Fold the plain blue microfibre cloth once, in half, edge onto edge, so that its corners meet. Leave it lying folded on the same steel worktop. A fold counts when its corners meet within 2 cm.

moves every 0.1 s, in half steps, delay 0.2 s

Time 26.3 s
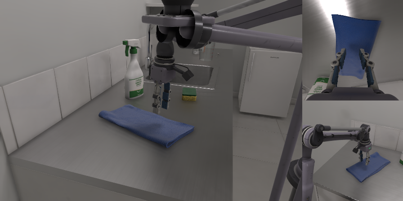C523 R513577422497600503442500419040

R529498465497498496500
R515500482498498498500
R505500495
hold
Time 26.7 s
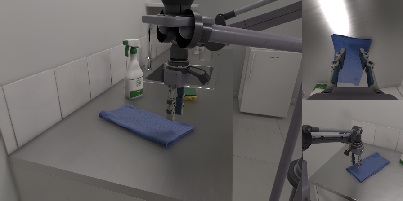C523 R521577413500600501444500417040

hold
hold
R501472508498500500540
R502442514498500500540
R503422521500500500540
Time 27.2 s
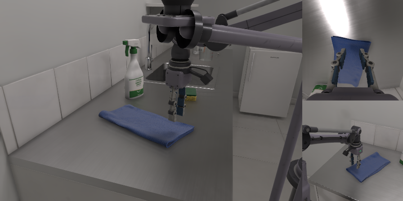C523 R521576413500600500444500417040

R503414523500500500540
R503412523500500500526
R503416523
R503430521
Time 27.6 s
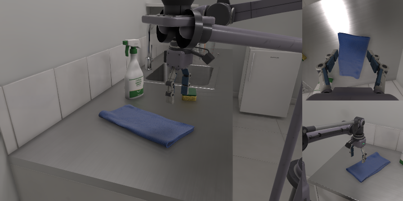C523 R522559417500600499444499417100

R502444516
R501468508
hold
hold
